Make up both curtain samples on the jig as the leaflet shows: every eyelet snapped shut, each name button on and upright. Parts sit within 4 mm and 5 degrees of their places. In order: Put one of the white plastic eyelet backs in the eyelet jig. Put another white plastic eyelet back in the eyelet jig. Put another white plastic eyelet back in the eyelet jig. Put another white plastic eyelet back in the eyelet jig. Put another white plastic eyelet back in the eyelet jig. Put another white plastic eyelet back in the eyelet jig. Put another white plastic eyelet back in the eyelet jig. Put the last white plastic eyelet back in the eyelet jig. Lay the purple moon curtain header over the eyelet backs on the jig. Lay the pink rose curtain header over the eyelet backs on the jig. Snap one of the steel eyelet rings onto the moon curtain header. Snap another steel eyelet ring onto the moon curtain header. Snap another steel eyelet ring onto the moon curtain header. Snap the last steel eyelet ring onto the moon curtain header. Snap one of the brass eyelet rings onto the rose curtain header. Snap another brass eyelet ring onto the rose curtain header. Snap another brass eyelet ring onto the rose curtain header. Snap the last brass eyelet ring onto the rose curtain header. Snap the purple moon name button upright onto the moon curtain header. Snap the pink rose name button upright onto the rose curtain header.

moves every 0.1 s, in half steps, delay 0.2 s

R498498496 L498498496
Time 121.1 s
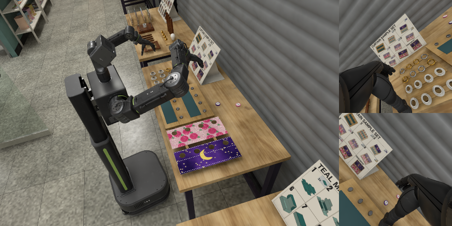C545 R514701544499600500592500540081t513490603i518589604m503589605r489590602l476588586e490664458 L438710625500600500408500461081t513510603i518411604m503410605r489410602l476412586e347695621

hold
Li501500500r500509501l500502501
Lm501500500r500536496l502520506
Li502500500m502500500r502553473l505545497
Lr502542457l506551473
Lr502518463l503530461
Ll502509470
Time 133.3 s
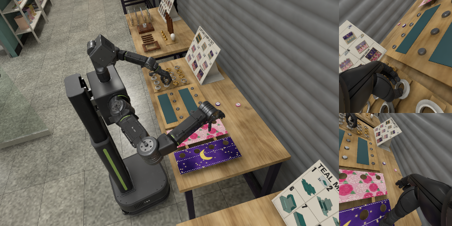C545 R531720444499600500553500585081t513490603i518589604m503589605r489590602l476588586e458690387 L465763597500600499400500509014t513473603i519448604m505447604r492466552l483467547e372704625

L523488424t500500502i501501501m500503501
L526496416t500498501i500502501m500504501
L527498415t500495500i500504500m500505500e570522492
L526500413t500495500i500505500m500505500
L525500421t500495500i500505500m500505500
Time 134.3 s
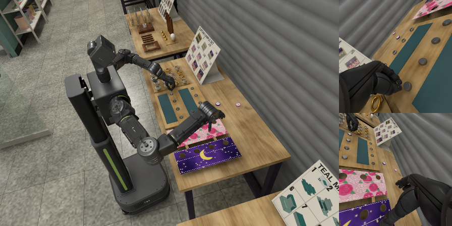C545 R531720444499600500553500585081t513490603i518589604m503589605r489590602l476588586e458690387 L474759570499600499400500509000t513465605i520456606m505457606r492466555l482467550e393711622

Lm499506497r500500498l501500498
Lr500500498l501500498
L498500501r500500498
Lr500500498l500500498
Lr500500498l500500498
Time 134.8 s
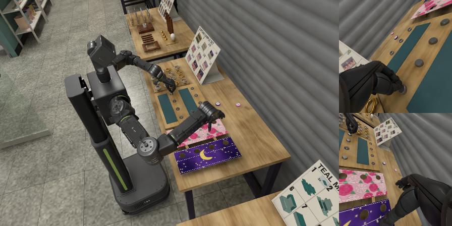C545 R531720444499600500553500585081t513490603i518589604m503589605r489590602l476588586e458690387 L474762568500600499400500509000t513463604i519457605m505459605r492466551l482467546e394713621

Lr500500498
L496496506t501494497i500503498m500502498
L492492515t500509501i501490501m501488501r500500502l500500501
L486486531t500525501i503475501m501478501r500500505l500500503
L480482546t500531501i500473500m500476501
L476484561t500523500i499481499m500479500r500500503
L472490574r500500502l500500501
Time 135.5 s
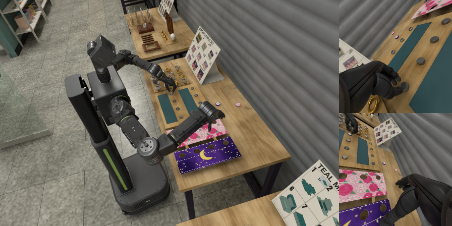C545 R531720444499600500553500585081t513490603i518589604m503589605r489590602l476588586e458690387 L473761571500600499400500509024t513478605i521441607m506443606r492466553l482467547e392712622

L472494583l500500501
L472498587l500500501
L474502584i500499500l500500501
L476508574l500500501
L478510560l500500501
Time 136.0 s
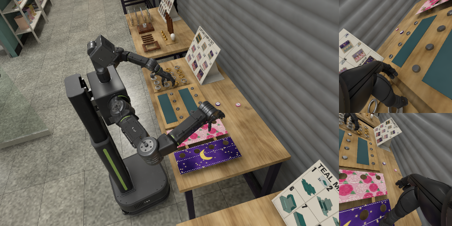C545 R531720444499600500553500585081t513490603i518589604m503589605r489590602l476588586e458690387 L467759588500600499400500509055t513495604i520427605m505427606r492466555l482467549e378706625

L482510545
L486508531502500499500
hold
hold
hold
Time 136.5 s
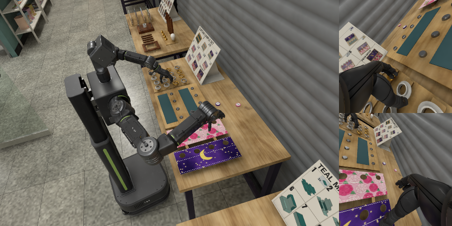C545 R531720444499600500553500585081t513490603i518589604m503589605r489590602l476588586e458690387 L465761597500600499400500509056t513495604i520427605m505427606r492466555l482467550e372704625

hold
L497504499
L496512497
L498522496
L499526498
L497526499
L496522500
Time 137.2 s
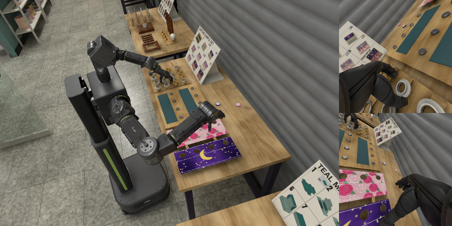C545 R531720444499600500553500585081t513490603i518589604m503589605r489590602l476588586e458690387 L464763597500600500400500509056t513495604i520427605m505427606r492466555l482467550e372705625

hold
L497506499
hold
hold
hold
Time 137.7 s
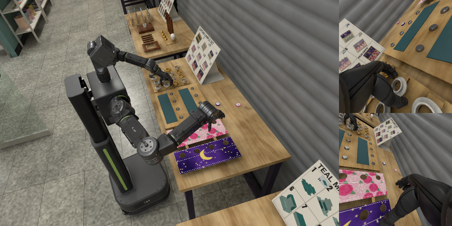C545 R531720444499600500553500585081t513490603i518589604m503589605r489590602l476588586e458690387 L464767597500600500400500509056t513495604i520427605m505427606r492466555l482467550e372706625

Lt500497500i500502500m500503500
Lt500495500i500505500m500505500
Lt500495500m500505500
Lt500495500i500505500m500505500
Lt500496500i500505500m500505500
Lt500496500i500505500m500506500
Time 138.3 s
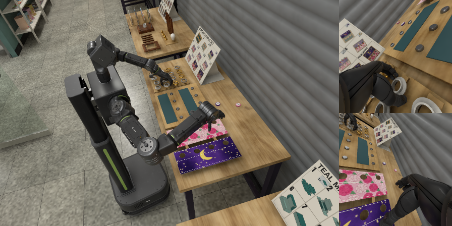C545 R531720444499600500553500585081t513490603i518589604m503589605r489590602l476588586e458690387 L464767597500600500400500509046t513490605i520431605m505431606r492466555l482467550e372706625

Lt500501500i500505500m500501500
Lt500499500i500501500m500501499
Lt500493500i500501500m500503499r500500499
Lt500488498i500503499m500505498r500500498l500500498
Lt501486498i499505499m500506499r500500497l501500498
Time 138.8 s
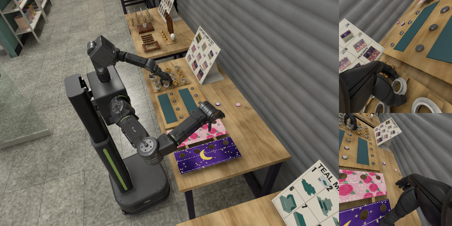C545 R531720444499600500553500585081t513490603i518589604m503589605r489590602l476588586e458690387 L464767597500600500400500509042t513490605i520436606m505435605r492466555l482467550e372706625

Lt501488498
L498500501t501488498i499506499m500508498r500500498l501499498
L498498501r500500498
L498496501r500500498l500500498
L498490501t500491499i500506499m500506499r500500498l500500498
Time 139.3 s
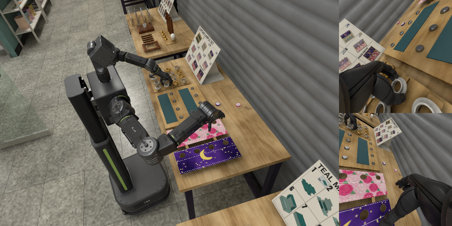C545 R531720444499600500553500585081t513490603i518589604m503589605r489590602l476588586e458690387 L464767597500600500400500509037t513486604i520437605m505436605r492466552l483466547e372706625

L500482500
L500476500t500489498m500506499r500500498l500500498e502486504
L499474498
L497478499
L497482499t501488498m499506499r499499499l500499499
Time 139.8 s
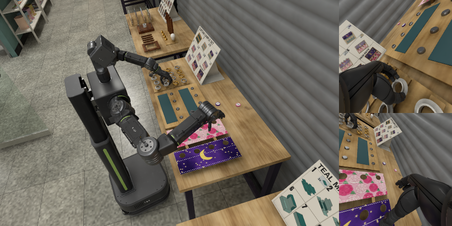C545 R531720444499600500553500585081t513490603i518589604m503589605r489590602l476588586e458690387 L464764597500600500400500509033t513484604i520439605m506438605r492467549l482466544e372705625

L496488500
hold
hold
Lr500499499
hold
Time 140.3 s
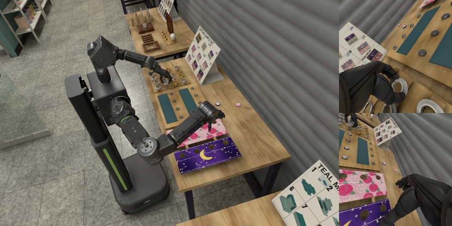C545 R531720444499600500553500585081t513490603i518589604m503589605r489590602l476588586e458691387 L464761597500600500400500509033t513484604i520439605m505438605r491465547l482465543e372703626

hold
L500502500
L500508500
L500514500
L499518498
L501520497
L502520499
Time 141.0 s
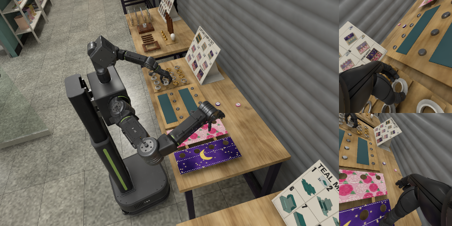C545 R531720444499600500553500585081t513490603i518589604m503589605r489590602l476588586e458691387 L464763597500600500400500509033t513484604i520439605m505438605r492465547l482465543e372704626

L502516499
L500512500
hold
hold
hold
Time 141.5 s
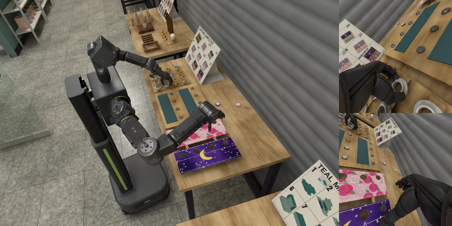C545 R531720444499600500553500585081t513490603i518589604m503589605r489590602l476588586e458691387 L465766597500600500400500509033t513484604i520439605m505438605r492465547l482465543e373705625

Lt500494499i499502500m500503499
Lt500501500i500501500m500501500
Li500499500m500499500
Lt500502500i500498500m500498500
Lt500502500i500497500m500497500
L498500501t500503500i500497500m500497500
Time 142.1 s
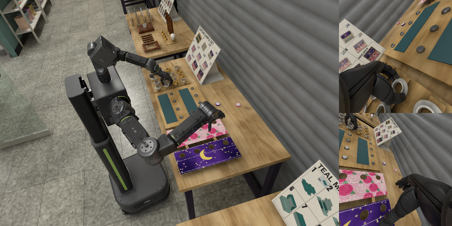C545 R531720444499600500553500585081t513490603i518589604m503589605r489590602l476588586e458691387 L465766597500600500400500509035t513486604i520438605m505437605r492465547l482465543e373705625

Lt500509500i500492500m500492500r500501503l500500502
Li500492500m500492500l500501502
Lt500505500i500493500r500501506l500502505
Ll500501503
hold
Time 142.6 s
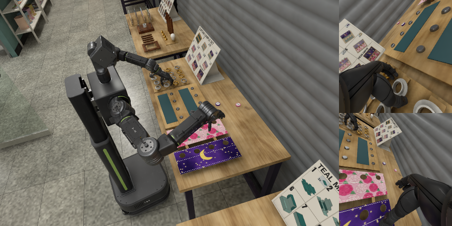C545 R531720444499600500553500585081t513490603i518589604m503589605r489590602l476588586e458691387 L465767597500600500400500509053t513494604i520429605m505428605r492466550l482466545e373706625

Lr500500502l500500501
Lr500500502l500500501
Ll500500501
Ll501500502
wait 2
L496506500
L494510501
L494510501
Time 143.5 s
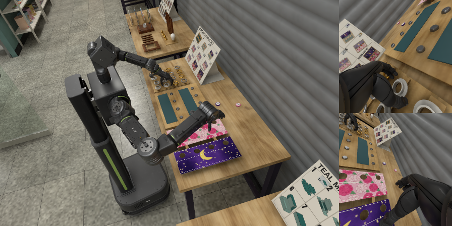C545 R531720444499600500553500585081t513490603i518589604m503589605r489590602l476588586e458691387 L465767597500600500400500509055t513495604i520427605m505427605r492466555l482467550e373706625

hold
hold
hold
Lt500496500i500504500m501503500
Lt500494500i500506500m501505500
Lt500494500m500505500
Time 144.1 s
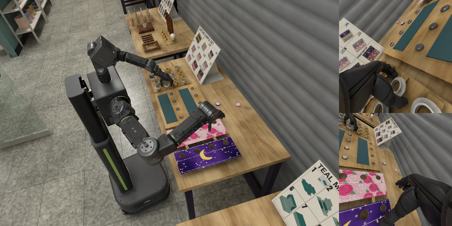C545 R531720444499600500553500585081t513490603i518589604m503589605r489590602l476588586e458691387 L464768597500600500400500509055t513495604i520427605m505427605r492466555l482467550e373706625

Lt499495500i500505500m500505500
Lt499496500i500505500m500505500
Lt500496500i500505500m500505500
Lt500501500i500502500m500499500
Lt501495500m500501500
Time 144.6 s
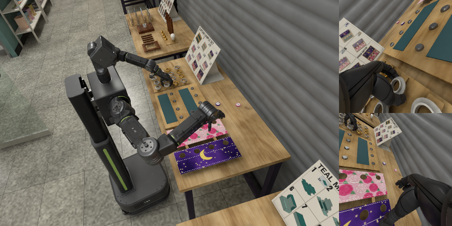C545 R531720444499600500553500585081t513490603i518589604m503589605r489590602l476588586e458691387 L464768597500600500400500509041t512488604i520436605m505435605r492466555l482467550e373706625

Lt501491499i500502500m500503499r500500498l500500498
hold
Lt500493499i499504499m500505499r500500497l500500498
Lt500495500i499504500m500504500l500500498
Lt500497500r500500498
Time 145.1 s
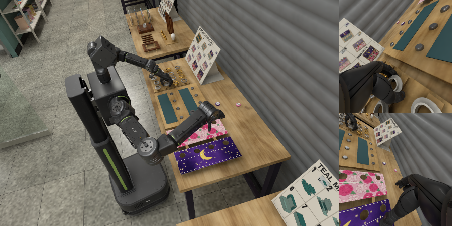C545 R531720444499600500553500585081t513490603i518589604m503589605r489590602l476588586e458691387 L464768597500600500400500509031t513481604i520438605m505438604r492466553l482467548e373706625

L498494501t500499500i500502500r500500498l500500498
L498482501t500498500i500503500m500502500r500499498l500499499
L500468496t500497500r500499499
L504456485
L508458467t500495499i500503500m500501500
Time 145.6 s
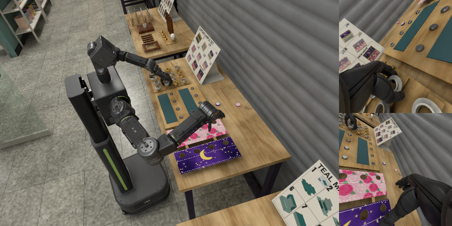C545 R531720444499600500553500585081t513490603i518589604m503589605r489590602l476588586e458691387 L464766597500600500400500509028t513481604i520440605m505441605r492466550l482466546e373705625

L516472443m500502500
L521488425
L526496413t500498500i500503500
L528500408m500501500
L527498406t500499501i500504500m500504501r500501505l500501504
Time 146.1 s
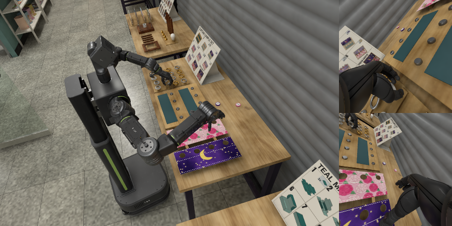C545 R531720444499600500553500585081t513490603i518589604m503589605r489590602l476588586e458691387 L467761588500600500400500509021t513477604i519443605m505443605r492466550l482466546e377706625

L525504414t500498501i500505500
L518512429t500497500i500505500m500505500r500500504
L511520450t500496500i500505500m500506500
L505526473t500496500i500505500m500506500
L500524491t500496500i500506500m500505500
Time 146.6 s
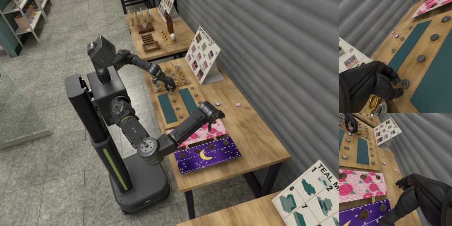C545 R531720444499600500553500585081t513490603i518589604m503589605r489590602l476588586e458691387 L473762571500600500400500509013t513474604i520450606m505449605r492466555l482467549e391712623

Lt500496500i500506500m500506500
Lt500496500
Lt500495500m500502501
L496514502
Lt501495498i499505498r500500499
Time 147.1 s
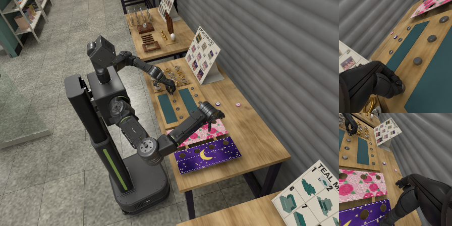C545 R531720444499600500553500585081t513490603i518589604m503589605r489590602l476588586e458691387 L473764568501600500400501509000t512470605i520456606m505458604r492466556l482467550e394715621

L497512504t501493497m500500499r500500498l500500499
L497504504t501499499i500499500m500494501r500500499
L496492504t501510500i502487501m501482502l501500500e497486504
L495472509t501517500i502477501m501476502r500500501l500500501
L497456517t501519500i500481500m500480501l500500501
L497454535t500511500i498488498m500489500
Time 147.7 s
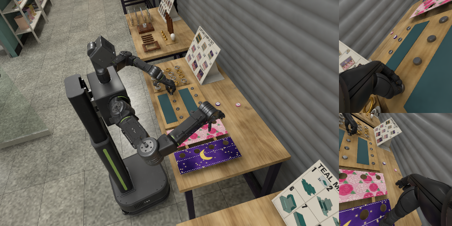C545 R531720444499600500553500585081t513490603i518589604m503589605r489590602l476588586e458691387 L473764568500600500400500509005t512471604i521454606m505453604r492466554l482467549e394714621

L497466557t500504500
L497480575i499498499m500499500
L499490583
L500494576
L499494565
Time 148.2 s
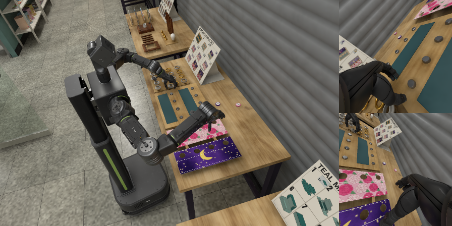C545 R531720444499600500553500585081t513490603i518589604m503589605r489590602l476588586e458690387 L473757576500600500400500509043t513488605i520433605m506433605r492466555l482467550e389709624

L500494549
L499496538
L500498522
hold
hold
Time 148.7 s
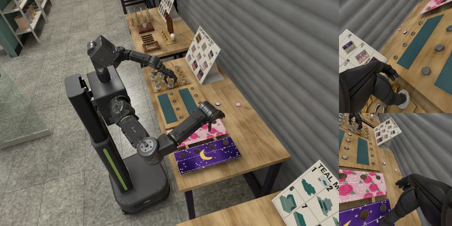C545 R531720444499600500553500585081t513490603i518589604m503589605r489590602l476588586e458690387 L473756589500600500400500509043t513488605i520433605m506433605r492466555l482467550e383706625

hold
hold
L496500502498504501500t500498500m500501500
L496502502499510503500t500493499i500503500m500503499r500500499l500500499
L497504504497516504500t500498500i500501500m500501500r500500501l501500500
L498506505496522506500t500495500i500503500m500503500r500500499
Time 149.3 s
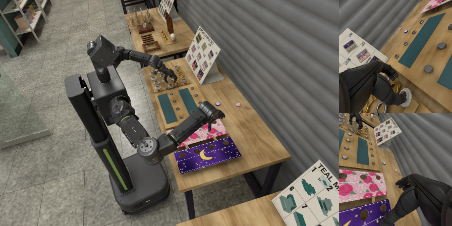C545 R531720444499600500553500585081t513490603i518589604m503589605r489590602l476588586e458690387 L474756590500600500400500510042t513488605i520433605m506433605r492466555l482467550e382706625

L499510507495528507500t500501500i500501500m500501500r500500501l500500501
L497510508493532508500m500501500
L498512510493534508500
L498512510494534510500
L500512509495534509500
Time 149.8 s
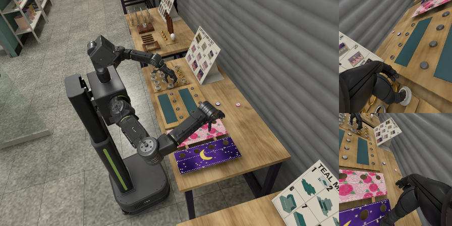C545 R531720444499600500553500585081t513490603i518589604m503589605r489590602l476588586e458690387 L473758592494600497404496528036t513485604i520436605m506436605r492466556l482467550e384706625

L500512509495534509500
L500512509495534509500
L498512510494532510500
L498512510495530507500
L499510507495526507500
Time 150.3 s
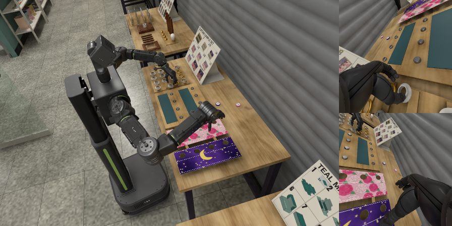C545 R531720444499600500553500585081t513490603i518589604m503589605r489590602l476588586e458690387 L473760593488599496413491548037t513485604i520436605m506436605r492466556l482467550e387707624

L498506505496520504500e522500496
L499504503497516504500
hold
hold
hold
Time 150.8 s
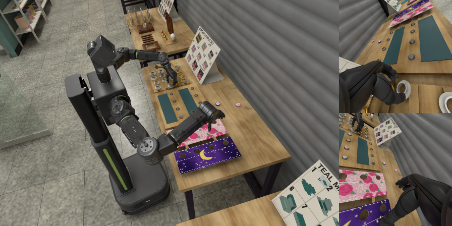C545 R531720444499600500553500585081t513490603i518589604m503589605r489590602l476588586e458690387 L473762595482598495423489563037t513485604i520436605m506436605r492466556l482467550e392708623

hold
L496502502t500499500i500502500m500502500
L495504503t500496500r500500499l500500499
L492508502t500499500m500501500l501500500
L492512502t500497500i500501500m500501500
L494514501t500501500i500500501m500500501
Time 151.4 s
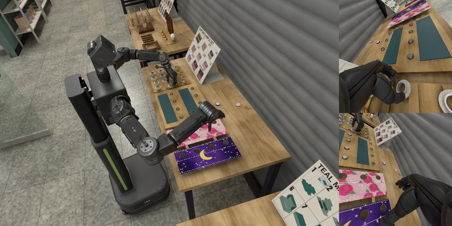C545 R531720444499600500553500585081t513490603i518589604m503589605r489590602l476588586e458690387 L473763595482598495424489564033t513483604i520438605m506438605r492466555l482467550e392708623

L494516501m500499500
L496512500
L496508500i500500499
hold
Lm500501500
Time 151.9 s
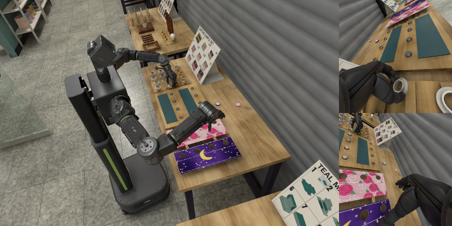C545 R531720444499600500553500585081t513490603i518589604m503589605r489590602l476588586e458690387 L472766595482598495424489564034t513484604i520438606m506437605r492466555l483467550e391709623

L497500499
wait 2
Lt500496500i500504500m500505500
hold
Lt500496500i500504500m500505500
Lt500501500i500504500m499500500
Li500504500
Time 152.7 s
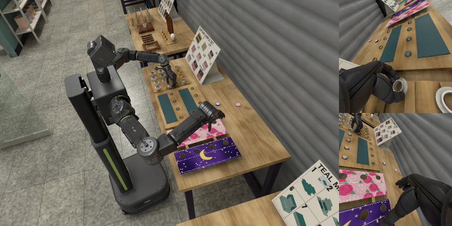C545 R531720444499600500553500585081t513490603i518589604m503589605r489590602l476588586e458690387 L472766595482598495424489564028t513482604i520441605m506441605r492466555l483467550e391709623

Li500502500m500499500
Lt500494499i500499500m500503499l500500499
Li500499500r500500498l500500498
hold
Li500502500r500500497l500500498
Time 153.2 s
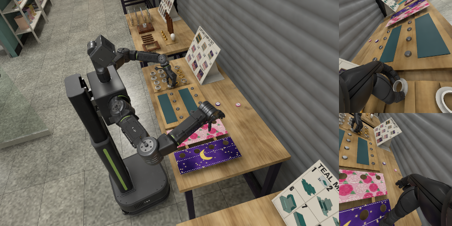C545 R531720444499600500553500585081t513490603i518589604m503589605r489590602l476588586e458690387 L472766595482598495424489564027t512481604i520443605m505442605r492466555l483467550e391709623

hold
L500494500r500499498l500500498
L500488500m500503499
L499484498503496496500t501495499i499502499l500499499
L497480495505492491500r500500499
L495480489505486484500
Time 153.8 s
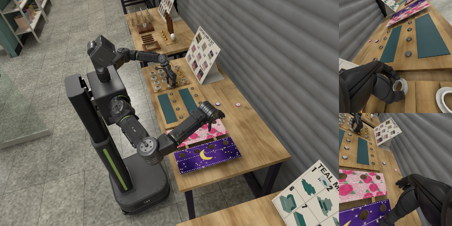C545 R531720444499600500553500585081t513490603i518589604m503589605r489590602l476588586e458690387 L472766595482598495424489564026t512481604i520443606m505442605r492466551l482467546e391709623

L493482486505484479500
L492486484505484479500i500503500l500500499
L492488484506486481500t500495499m500504499
L493490486504488485500r499499499
L495492489503490487500t500494499
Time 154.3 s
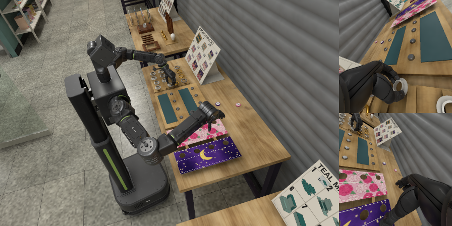C545 R531720444499600500553500585081t513490603i518589604m503589605r489590602l476588586e458690387 L472762593492600497418495557026t513481604i519443605m505442605r492466550l482466546e386707624

hold
Lt500493499r500500499
Li500503499l500500499
hold
hold
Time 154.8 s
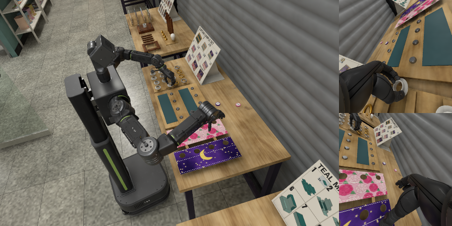C545 R531720444499600500553500585081t513490603i518589604m503589605r489590602l476588586e458690387 L472761591500600499414500552025t513481604i520443605m505443605r491465549l482466545e382706625

L498498492500498500500
L500498482500494500500
L501500466500490500500r500499499
L502500454500486500500
L503498443500482500500
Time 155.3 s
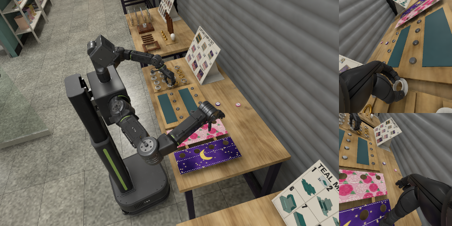C545 R531720444499600500553500585081t513490603i518589604m503589605r489590602l476588586e458690387 L472761590500600499414500551025t513480604i520444605m505443605r491465549l482466544e382706625

L504498436500480500500
L504498431500478500500
L504498431500478500500
L505496437499480498500e538514490
L504498445499482498500
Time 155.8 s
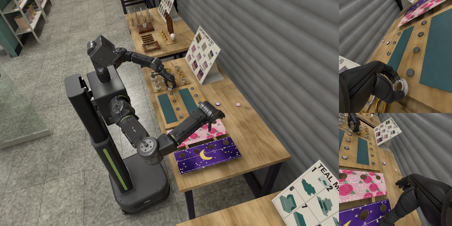C545 R531720444499600500553500585081t513490603i518589604m503589605r489590602l476588586e458690387 L473761579499600500408499540025t513480604i520444605m505443605r491464548l482466544e386709624

L502504463
L500512478
L497512490500498500500t500496500i500502500m500503500l500499500
Lt500502501i500500501m500500501r500502507l501501506
Lt500504501i500502501m500498501
